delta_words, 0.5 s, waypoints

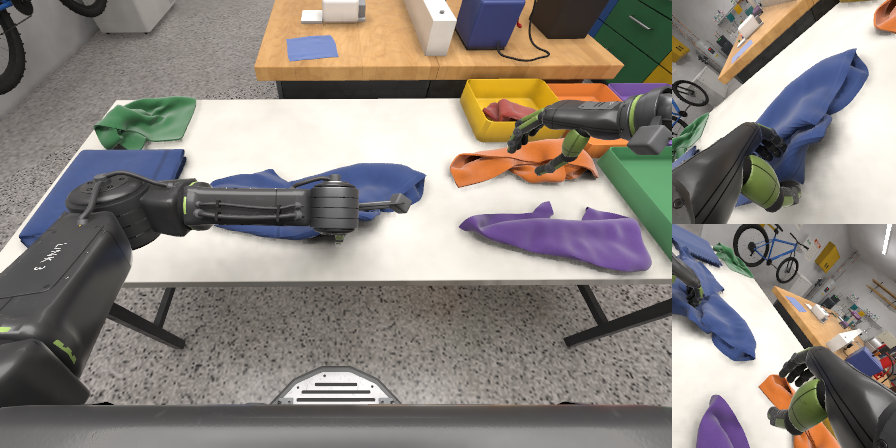R 351 356 397, -10 99 14, -56 -17 81, 45, tips 15 17 124, 21 76 125, 4 77 125, -12 77 121, -28 79 110. L 1 500 344, 0 100 0, 11 0 -99, 50, tips 15 -14 124, 21 -79 125, 4 -80 126, -13 -80 122, -27 -82 110. Base. Head 0 55. Camera 538, 0 82 57, 100 0 0

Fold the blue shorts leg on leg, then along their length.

R right 0 open 1t500500500i500500500m500500500r500500500l500500500 L down 18 tipaway 0 close 1t500500500i500500500m500500500r500500500
